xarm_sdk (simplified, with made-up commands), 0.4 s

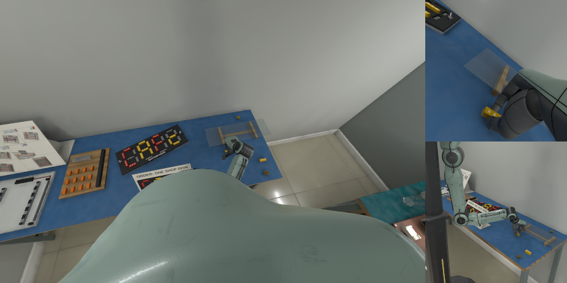R 487 -233 22, 2 0 -100, 100 -3 2, 1, tips 20 41 148, 21 70 150, 8 53 81, -13 50 71. Base. Camera 95 -18 863, 50 -14 -86, -26 -96 0
arm.set_servo_cartesian([487.4, -233.1, 22.4, 178.7, -0.1, 88.5])
arm.set_gripper_position(9)
arm.move_thumb(19.5, 41.3, 148.3)
arm.move_index(21.4, 70.4, 150.0)
arm.move_middle(8.0, 52.8, 80.8)
arm.move_ring(-13.2, 49.7, 71.4)
base.move(0.0, 0.0, 0.0)

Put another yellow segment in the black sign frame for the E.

arm.set_servo_cartesian([489.4, -228.2, 65.7, 178.9, -0.1, 88.2])
arm.set_gripper_position(0)
arm.move_thumb(20.3, 46.1, 147.2)
arm.move_index(21.7, 66.2, 148.8)
arm.move_middle(8.0, 52.9, 80.6)
arm.move_ring(-13.2, 49.7, 71.2)
